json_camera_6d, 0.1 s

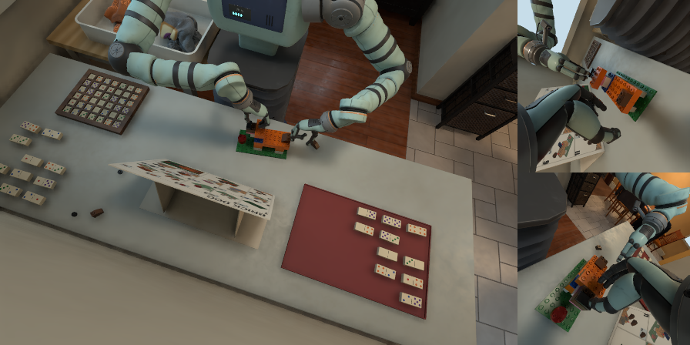R -14 -167 840, -17 36 92, 97 23 8, 30, tips 12 18 105, 17 61 106, 3 61 105. L 141 -107 856, -18 57 80, 96 27 2, 25, tips 13 -14 104, 12 -65 105, 5 -37 62. Base. Camera 1597, 6 -39 -92
{"right": {"position": [-0.014, -0.167, 0.840], "rotation": [0.183, -0.904, 0.387, 0.969, 0.233, 0.085], "gripper": 0.030, "thumb": [0.012, 0.018, 0.105], "index": [0.017, 0.061, 0.106], "middle": [0.003, 0.061, 0.105]}, "left": {"position": [0.141, -0.107, 0.856], "rotation": [0.199, -0.777, 0.598, 0.964, 0.266, 0.025], "gripper": 0.025, "thumb": [0.013, -0.014, 0.104], "index": [0.012, -0.065, 0.105], "middle": [0.005, -0.037, 0.062]}, "base": [0.000, 0.000, 0.000]}

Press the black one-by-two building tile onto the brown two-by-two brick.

{"right": {"position": [-0.005, -0.169, 0.842], "rotation": [0.148, -0.908, 0.391, 0.967, 0.216, 0.134], "gripper": 0.030, "thumb": [0.013, 0.018, 0.105], "index": [0.017, 0.061, 0.106], "middle": [0.003, 0.061, 0.105]}, "left": {"position": [0.150, -0.106, 0.865], "rotation": [0.074, -0.815, 0.575, 0.985, 0.149, 0.085], "gripper": 0.024, "thumb": [0.012, -0.013, 0.104], "index": [0.012, -0.065, 0.105], "middle": [0.005, -0.037, 0.062]}, "base": [0.000, 0.000, 0.000]}
